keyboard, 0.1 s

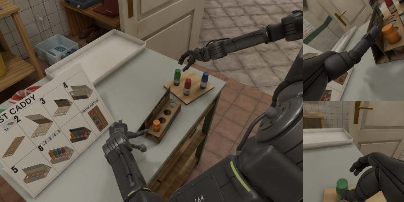R 158 711 923, -54 83 -11, -20 0 98, 41, tips 12 13 105, 20 66 106, 6 66 105, -9 33 56, -18 33 50. L -97 758 532, -3 97 24, 11 24 -96, 38, tips 98 -39 41, 22 -87 105, 4 -93 105, -11 -94 101, -28 -77 91. Base. Camera 838, 1 72 69, 100 -1 0

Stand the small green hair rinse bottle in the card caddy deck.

R> a3 f4 s1 L> x1
